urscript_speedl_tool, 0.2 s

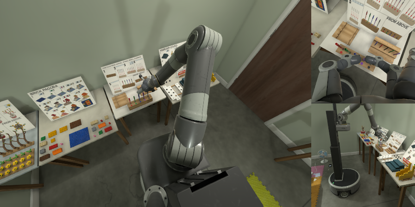R -120 812 659, -49 79 38, 60 -1 80, 9, tips 0 -17 158, 30 125 157, 0 15 160, -30 125 157. Base. Head -20 58. Camera 1809, 0 85 53, 100 0 0

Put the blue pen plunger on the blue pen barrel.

speedl(in_tool([-0.017, 0.021, 0.000, 0.03, -0.52, -0.18]), a=5)
rq_move(240)
set_thumb([0.000, 0.000, 0.000])
set_index([0.000, 0.000, 0.000])
set_middle([0.000, 0.000, 0.000])
set_ring([0.000, 0.000, 0.000])
set_base([0.000, 0.000, 0.00])
set_head([0.00, 0.00])
